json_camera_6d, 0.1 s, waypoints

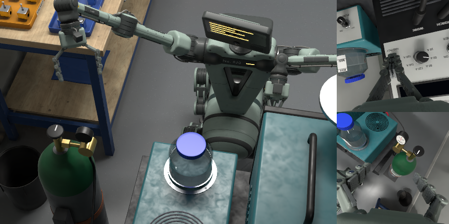R -291 -114 1835, 15 95 28, -97 19 -13, 116. L 369 55 1966, -16 98 -15, 98 14 -13, 0. Camera 2500, -2 -61 -79
{"right": {"position": [-0.291, -0.114, 1.835], "rotation": [0.178, 0.253, -0.951, -0.972, 0.195, -0.130], "gripper": 0.116}, "left": {"position": [0.369, 0.055, 1.966], "rotation": [0.108, 0.167, 0.980, 0.981, 0.142, -0.133], "gripper": 0.000}}

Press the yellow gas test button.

{"right": {"position": [-0.291, -0.115, 1.834], "rotation": [0.177, 0.247, -0.953, -0.973, 0.192, -0.131], "gripper": 0.116}, "left": {"position": [0.375, 0.036, 1.977], "rotation": [0.127, 0.072, 0.989, 0.981, 0.141, -0.136], "gripper": 0.040}}
